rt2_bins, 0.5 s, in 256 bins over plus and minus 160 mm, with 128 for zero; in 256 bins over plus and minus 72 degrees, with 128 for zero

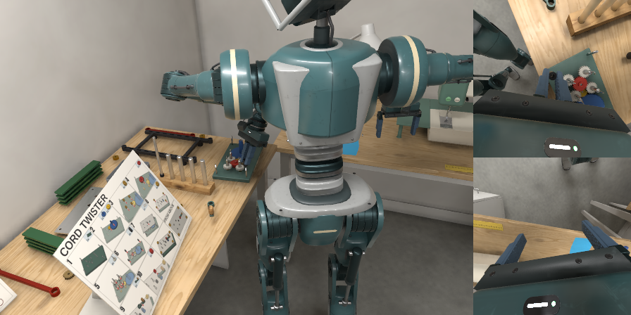R 273 -332 149, 0 0 -100, 0 100 0, 110. L 255 200 93, -24 35 -91, 83 55 -1, 13. Base. Camera -903 210 869, 84 2 -55, -3 -100 -7

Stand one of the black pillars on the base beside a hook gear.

0 128 128 128 128 128 128 0 129 128 124 128 128 128 230 128 128 128
